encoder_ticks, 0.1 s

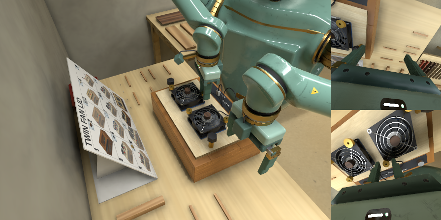R joints 144 11 -119 112 148 -73 133, 388 -23 166, 0 0 -100, -54 -84 0, 32. L joints 109 41 -80 96 147 -133 -94, 514 210 203, 0 0 -100, 33 95 0, 110. Torso joints 269. Base. Camera 843 323 660, -44 -55 -71, -74 67 -6
3689,2175,697,3323,3736,1214,3563,32,3292,2515,1138,3137,3722,539,980,110,269,0,0,2048

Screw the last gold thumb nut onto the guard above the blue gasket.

3688,2176,697,3323,3737,1214,3562,33,3293,2515,1138,3137,3723,539,980,110,269,0,0,2048
